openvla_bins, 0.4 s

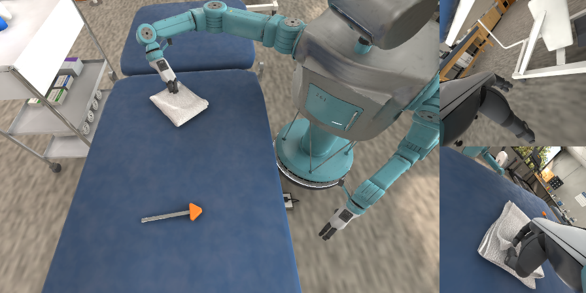R -197 -228 909, 2 58 81, 54 68 -50, 0, tips 18 39 106, 19 55 107, 7 45 63. L 455 322 903, 5 52 85, 68 -64 35, 96, tips 15 12 123, 21 -106 124, 4 -106 125. Camera 1402, -5 -53 -85

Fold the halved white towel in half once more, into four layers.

128 119 128 128 128 128 0 128 128 128 128 127 128 128 128 128 128 128 128 128 128 128 255 128 128 128 128 128 128 128 128 128
